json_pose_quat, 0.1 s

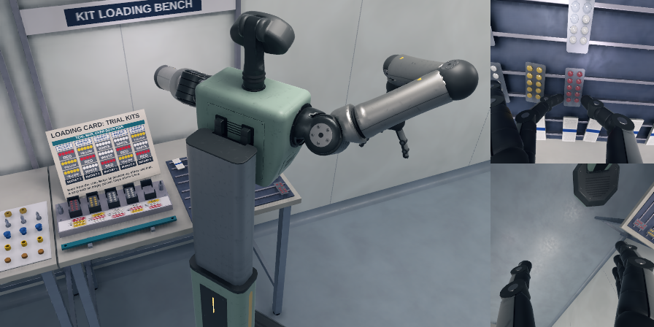R 412 -314 398, 0 0 -100, 0 100 0, 126, tips 0 -75 145, 23 74 147, 0 74 147, -23 74 147. L 432 353 53, 0 0 -100, -83 56 0, 26, tips 0 23 145, 23 -102 129, 0 -21 146, -23 -103 129. Base. Camera -956 -644 1312, 67 44 -60, 56 -83 1
{"right": {"position": [0.412, -0.314, 0.398], "rotation": [0.001, 0.000, -1.000, 0.000], "gripper": 0.126, "thumb": [0.000, -0.075, 0.145], "index": [0.023, 0.074, 0.147], "middle": [0.000, 0.074, 0.147], "ring": [-0.023, 0.074, 0.147]}, "left": {"position": [0.432, 0.353, 0.053], "rotation": [0.000, -0.468, 0.884, 0.001], "gripper": 0.026, "thumb": [0.000, 0.023, 0.145], "index": [0.023, -0.102, 0.129], "middle": [0.000, -0.021, 0.146], "ring": [-0.023, -0.103, 0.129]}, "base": [0.000, 0.000, 0.000]}

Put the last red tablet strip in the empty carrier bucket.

{"right": {"position": [0.412, -0.314, 0.399], "rotation": [0.000, 0.000, -1.000, 0.000]}, "left": {"position": [0.431, 0.353, 0.037], "thumb": [0.000, 0.022, 0.145], "middle": [0.000, -0.020, 0.146], "ring": [-0.023, -0.104, 0.129]}}
